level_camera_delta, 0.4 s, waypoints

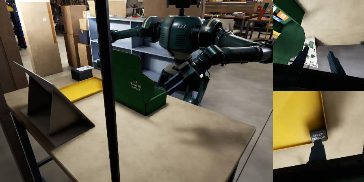R -197 449 1157, 0 100 -1, 67 0 74, 0. L 132 321 695, -76 64 0, 4 4 -100, 55. Base. Camera 527, 0 43 90, 100 1 0

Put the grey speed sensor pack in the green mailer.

R496511502500503500500 L500500500 B500500500
